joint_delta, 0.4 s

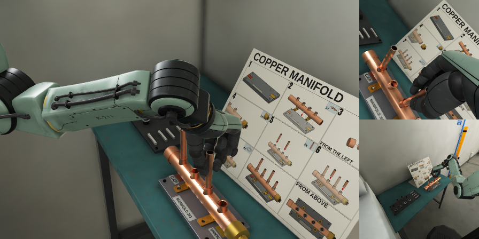R joints 74 18 93 35 -96 -65, 339 -467 141, 1 -2 -100, 100 -3 1, 5, tips 20 43 148, 31 65 149, 8 68 150, -14 52 68. Torso joints 763. Base. Camera -189 -780 641, 68 49 -54, 59 -81 0

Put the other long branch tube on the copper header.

R500496483499517488495t501507498i499497499m500495498r500500500 B500500500
